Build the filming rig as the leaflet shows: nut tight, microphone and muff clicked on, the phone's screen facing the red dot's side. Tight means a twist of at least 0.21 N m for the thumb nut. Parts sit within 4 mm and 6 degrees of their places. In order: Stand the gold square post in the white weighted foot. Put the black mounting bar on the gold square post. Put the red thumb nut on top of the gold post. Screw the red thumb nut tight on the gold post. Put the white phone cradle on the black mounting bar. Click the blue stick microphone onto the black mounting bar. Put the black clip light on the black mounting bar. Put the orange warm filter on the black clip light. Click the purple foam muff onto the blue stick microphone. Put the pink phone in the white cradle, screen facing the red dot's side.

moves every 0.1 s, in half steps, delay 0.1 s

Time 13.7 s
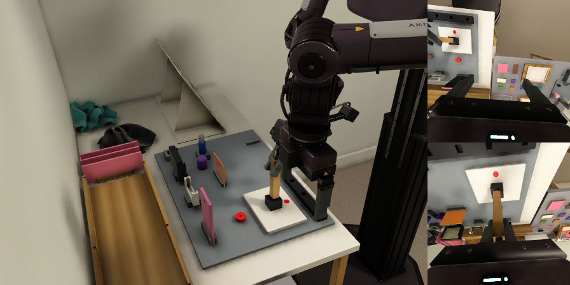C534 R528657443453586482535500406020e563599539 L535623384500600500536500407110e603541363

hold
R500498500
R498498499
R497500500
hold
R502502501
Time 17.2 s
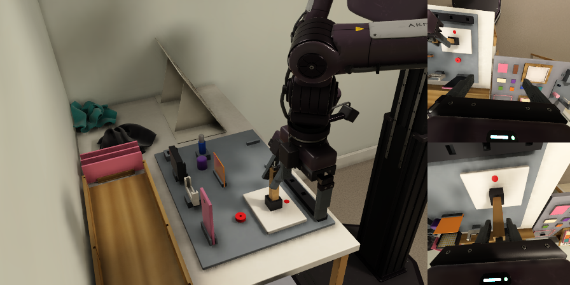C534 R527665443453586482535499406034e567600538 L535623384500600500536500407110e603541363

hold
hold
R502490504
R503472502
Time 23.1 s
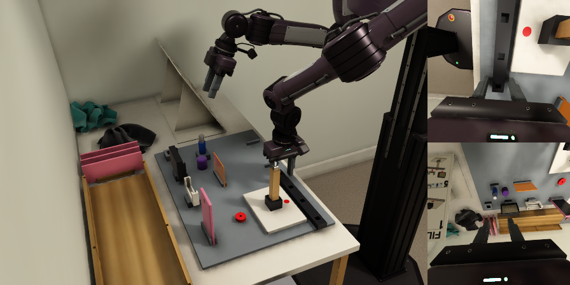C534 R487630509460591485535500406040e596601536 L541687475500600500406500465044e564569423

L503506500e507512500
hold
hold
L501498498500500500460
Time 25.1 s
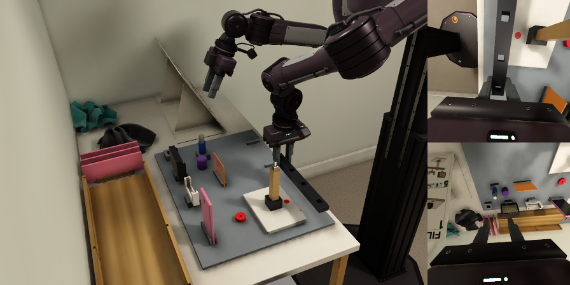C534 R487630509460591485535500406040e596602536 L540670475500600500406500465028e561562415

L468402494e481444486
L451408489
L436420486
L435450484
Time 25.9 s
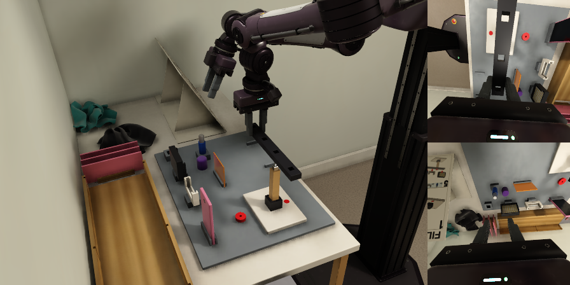C534 R487630509460591485535500406040e596601536 L520643471500600500406500465028e555545413

R504498498
L504500498
hold
L503500500
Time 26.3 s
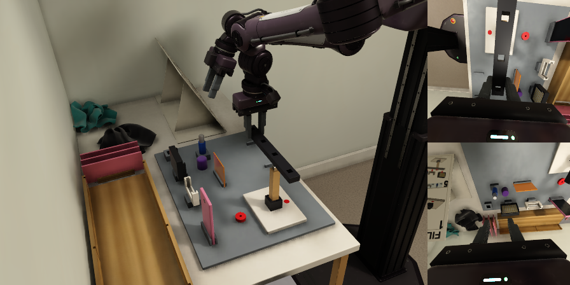C534 R488630509460591485535500406040e596601536 L520644471500600500406500465028e555546413

L503500500498500499500
hold
hold
hold
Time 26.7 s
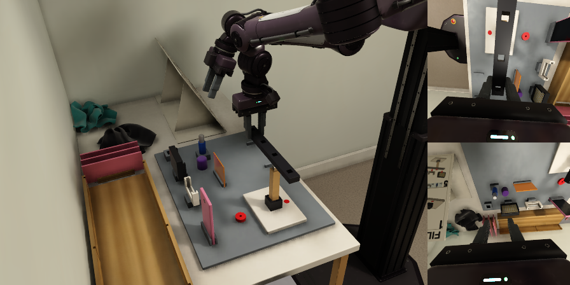C534 R487630509460591485535500406040e596601536 L520645471500600500406500465028e555546414

hold
L506498502
L506502502
L504506501
L504508498
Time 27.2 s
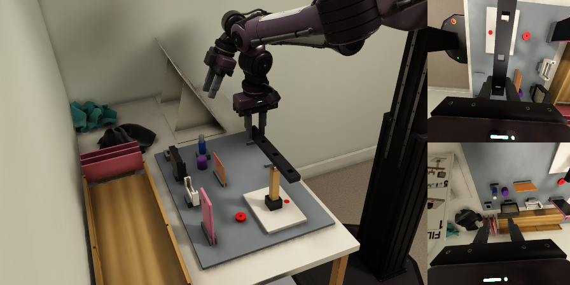C534 R487630509460591485535500406040e596601536 L520645471500600500406500465028e555547414

L503508500
L501508498
L502508497
L504508498
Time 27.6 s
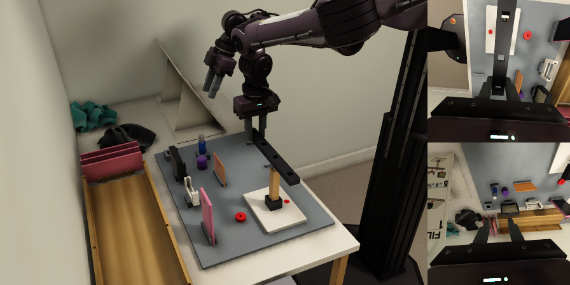C534 R487630509460591485535500406040e596601536 L520647472500600500406500465028e556548415

L504506498
L504504498
hold
hold
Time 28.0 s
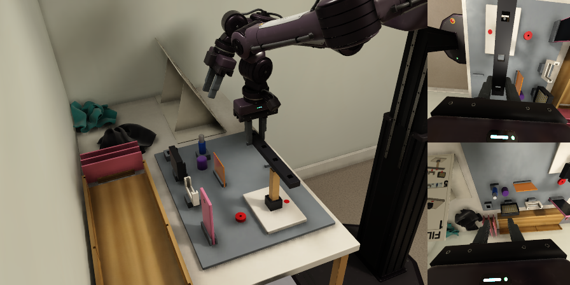C534 R487630509460591485535500406040e596601536 L520649471500600500406500465028e556549415

hold
L503498500502498501500
hold
hold
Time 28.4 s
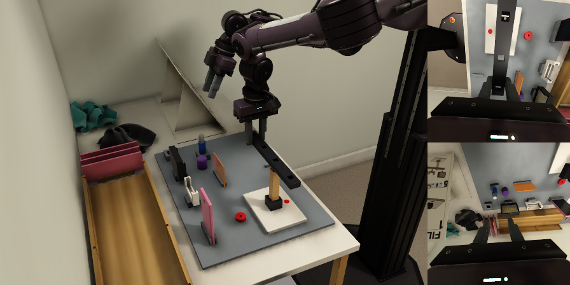C534 R487630509460591485535500406040e596601536 L520649471500600500407500464028e556549415

L504500501
L504502501
hold
hold
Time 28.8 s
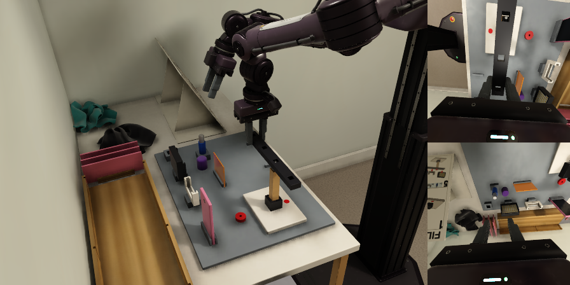C534 R487630509460591485535500406040e596601536 L520650472500600501407500464028e556549414

hold
L504500498
hold
L501500498500500500500
L503500500
L503504500
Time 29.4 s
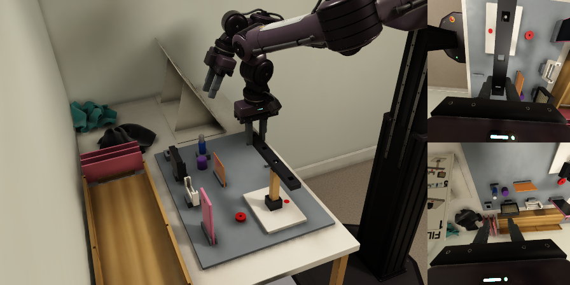C534 R487630509460591485535500406040e596601536 L520650471500600501407500464028e556550415

L501506498
L501508498500498500500
L503508500
L503506500
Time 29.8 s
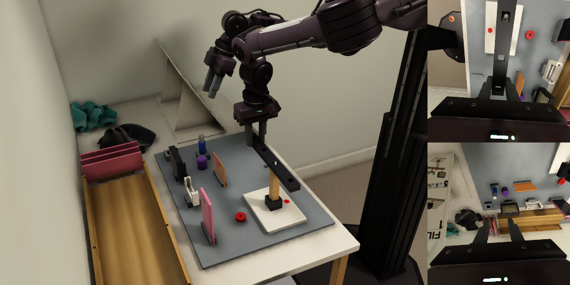C534 R487630509460591485535500406040e596601536 L520652472500600501407500463028e556551415

hold
L503500500
hold
hold
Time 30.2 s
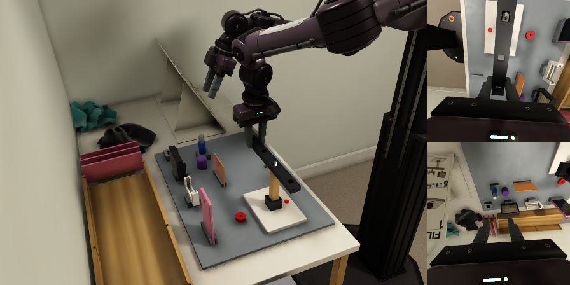C534 R487630509460591485535500406040e596601536 L520653472500600500407500463028e556551416

L503500500502498501514
L503500500502498501508
hold
hold
hold
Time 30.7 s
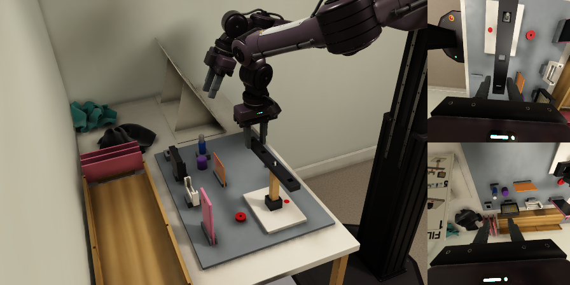C534 R487630509460591485535500406040e596601536 L520653472500600501407500463042e556551416

hold
hold
hold
L503488500
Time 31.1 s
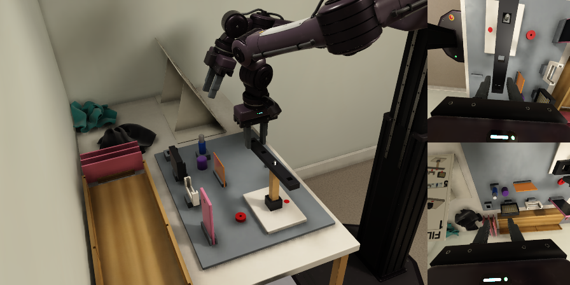C534 R487630509460591485535500406040e596601536 L520653472500600501407500463036e557551415

L503472500
L501454498500506500500e493472492
L502438494500512500500e491462489
L495438479500526500509e496454475
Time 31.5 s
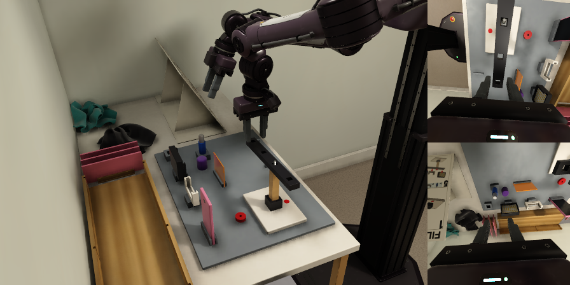C534 R487630509460591485535500406040e596601536 L520646472500600501406500466036e556548414

L485450452500544500500
L478470435500556500500
L475494425500562500500
L477512426500566500500
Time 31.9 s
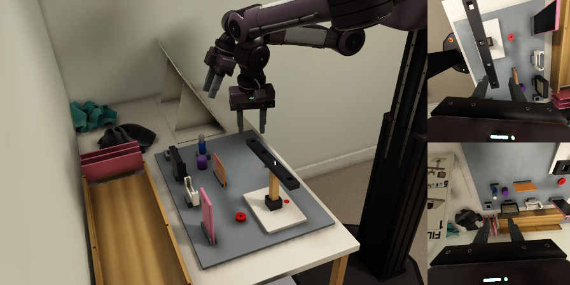C534 R487630509460590485535500406040e596602536 L516637461500600501400500501045e556538407

L482524437500566500500
L483536448499566502500
L483546455499566502500
L485554459500568500500e493506520
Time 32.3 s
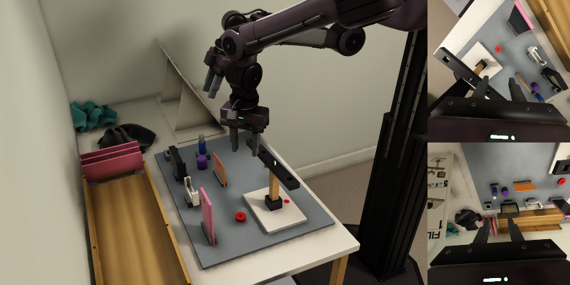C534 R487630509460591485535500406040e596602536 L511644447500600501413500550045e557536403

L488560462500568500500
L490562466500566503500
L491564471500566503500e500544520
L494568478499566502500e505562524
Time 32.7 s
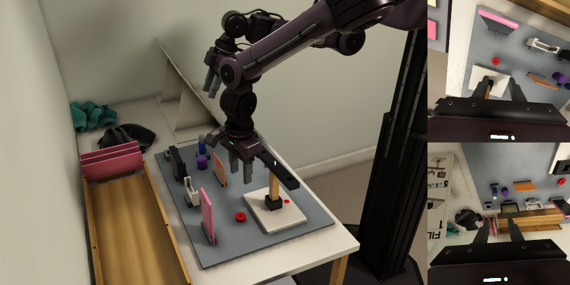C534 R487630509460591485535500406040e596601536 L508658439501600501449500586045e556539407

L499574484500566500500e510570530
L501576491500562500500e513570539
L502572497500556503500e511566545
L503558500500544503500e513556544
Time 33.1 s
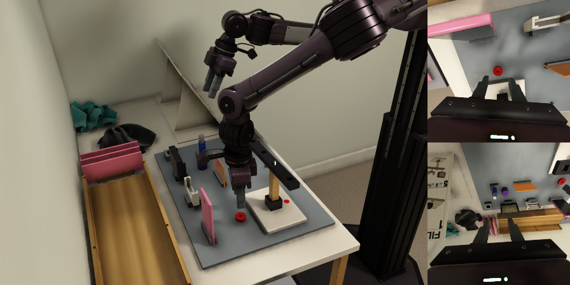C534 R487630509460591485535500406040e596601536 L507675436501600500496500600045e558553414

L503540500499530502500e513544539
L503524500500518500500e511532533
L504508498
hold
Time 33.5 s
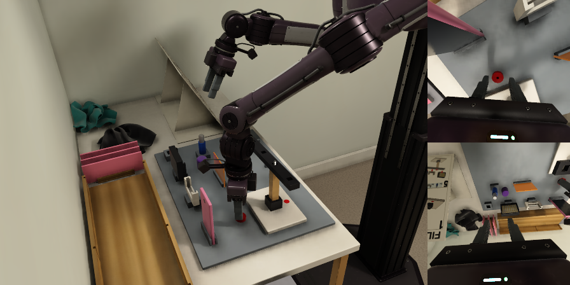C534 R487630509460591485535500406040e596601536 L507683436501600500516500599045e560563421

hold
L503498500
hold
hold
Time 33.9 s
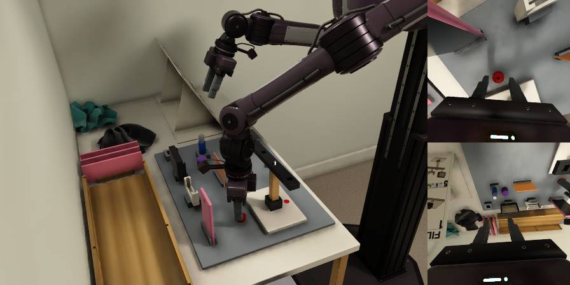C534 R487630509460591485535500406040e596601536 L507683436501600500516500599045e560563421

hold
hold
L506496499
hold
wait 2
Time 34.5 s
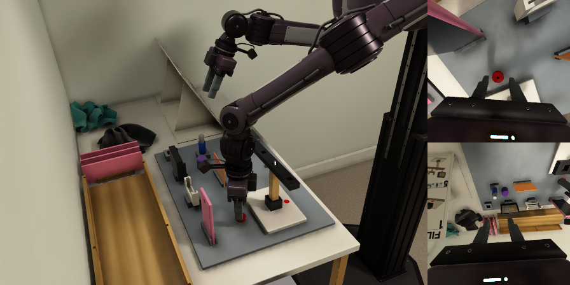C534 R487630509460591485535500406040e596601536 L507683436501600500516500599045e560563421

L507506498499500502500
L509514494500502503500
L508518496500502503500
L504518498
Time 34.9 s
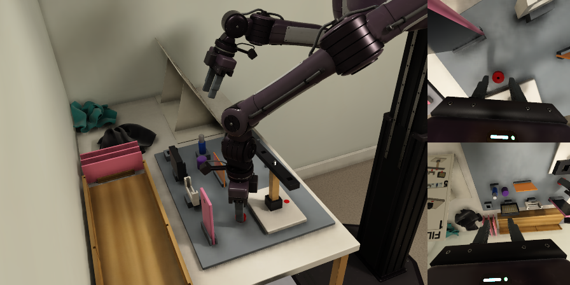C534 R487630509460591485535500406040e596601536 L508685436500600500516500599045e561564421

L503516500e511528535
L503510500
hold
hold
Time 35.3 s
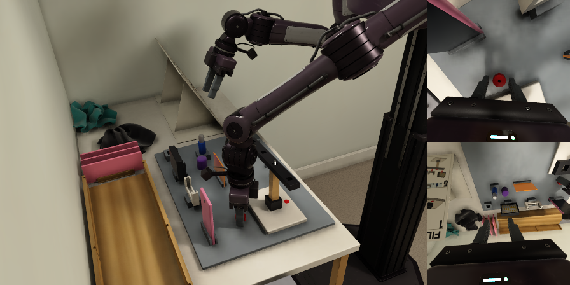C534 R487630509460591485535500406040e596601536 L508689435500600500517500599045e563568426

L506498499500500500460
L504498498500500500460
L504496501500500500460
hold
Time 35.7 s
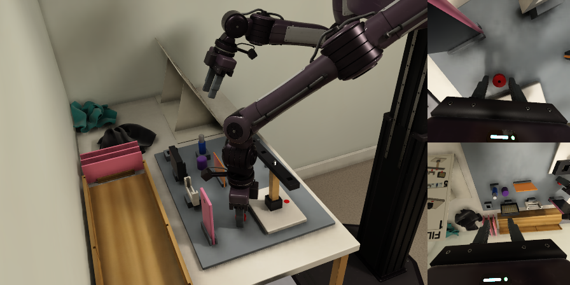C534 R487630509460591485535500406040e596601536 L508689435500600500517500599045e563569427

hold
L504498498500500500470
hold
hold
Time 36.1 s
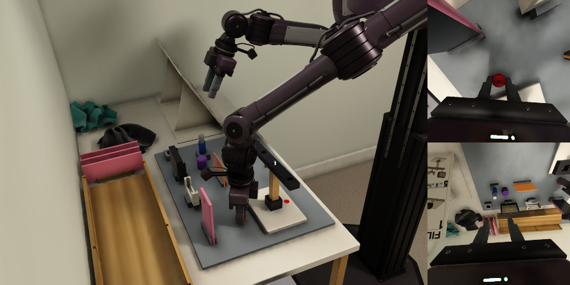C534 R487630509460591485535500406040e596601536 L507689435500600500517500599029e563569427

hold
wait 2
L507482498500494500500
L507464498500488500500
L505450496500472500500
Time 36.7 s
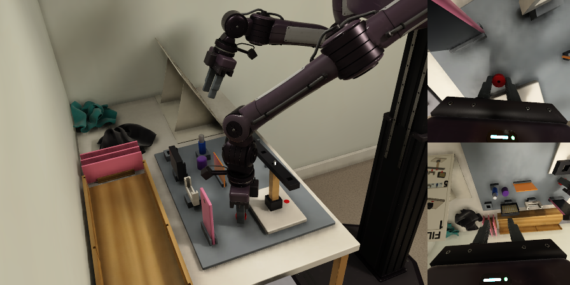C534 R487631509460591485535500406040e596601536 L508686435500600500513500599029e563567424

L506440499500456500500
L504432501502446501500
L506430502500440500500
L509434501500438500500
